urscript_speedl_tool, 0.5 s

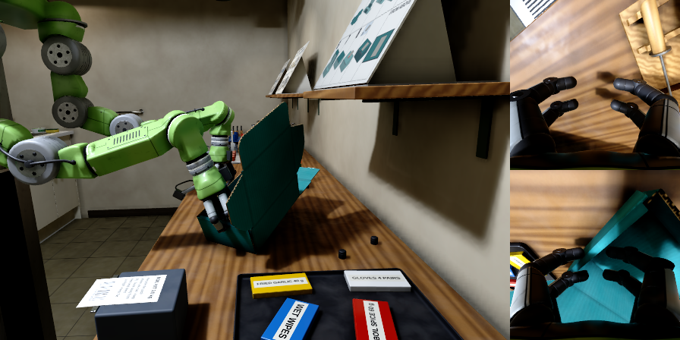R -64 298 765, 41 91 2, -4 0 100, 28, tips 18 -21 132, 18 22 132, -18 19 130, -18 -17 129. L -137 307 1137, -7 100 -6, 47 9 88, 47, tips 18 32 131, 18 -32 131, -18 -32 131, -18 32 131. Base. Camera 361, -1 21 98, 100 3 0

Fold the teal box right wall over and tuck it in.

speedl(in_tool([-0.002, 0.001, 0.000, 0.00, 0.00, 0.00]), a=5) # right
rq_move(212) # right
set_thumb([0.000, 0.001, -0.002]) # right
set_index([0.000, -0.009, -0.003]) # right
set_middle([0.000, 0.000, 0.000]) # right
set_ring([0.000, -0.002, 0.001]) # right
speedl(in_tool([-0.001, 0.000, 0.000, 0.00, 0.00, 0.00]), a=5) # left
rq_move(159) # left
set_thumb([0.000, 0.000, 0.000]) # left
set_index([0.000, 0.000, 0.000]) # left
set_middle([0.000, 0.000, 0.000]) # left
set_ring([0.000, 0.000, 0.000]) # left
set_base([0.000, 0.000, 0.000])
